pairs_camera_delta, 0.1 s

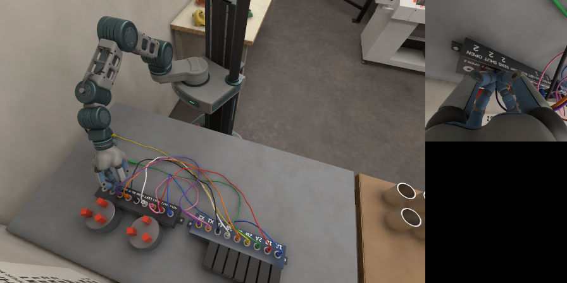R -346 163 763, 10 91 40, 82 15 -55, 0, tips 0 -9 158, 11 0 159, 0 10 156, -11 0 157. Base. Camera 806, 2 -56 -83

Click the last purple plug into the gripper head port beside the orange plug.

position x=-2 y=-13 z=-2 grip=+12 thumb thumb_x=+0 thumb_y=-8 thumb_z=-1 index index_x=+7 index_y=+0 index_z=-2 middle middle_x=+0 middle_y=+8 middle_z=+1 ring ring_x=-6 ring_y=+0 ring_z=+1 | base forward=+0 left=+0 turn_left=+0.0
